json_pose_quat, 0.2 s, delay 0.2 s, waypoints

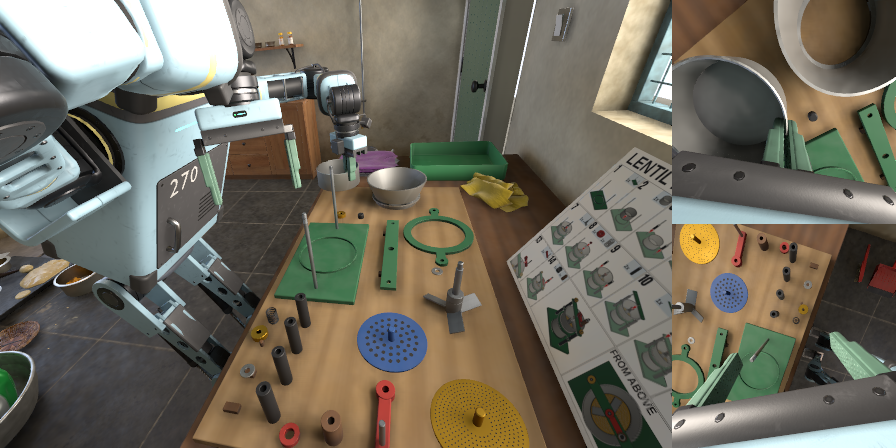R 338 -167 1082, 11 -19 -98, -86 -51 0, 110. L 406 252 924, 0 0 -100, 71 -70 0, 4. Base. Camera 555 -554 1265, -21 83 -52, 98 20 -9
{"right": {"position": [0.338, -0.167, 1.082], "rotation": [0.056, 0.863, -0.493, 0.093], "gripper": 0.110}, "left": {"position": [0.406, 0.252, 0.924], "rotation": [0.001, -0.923, -0.385, -0.003], "gripper": 0.004}, "base": [0.000, 0.000, 0.000]}

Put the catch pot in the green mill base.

{"right": {"position": [0.337, -0.188, 1.057], "rotation": [0.089, 0.778, -0.613, 0.110], "gripper": 0.070}, "left": {"position": [0.446, 0.209, 0.974], "rotation": [0.001, -0.882, -0.471, 0.000], "gripper": 0.000}}
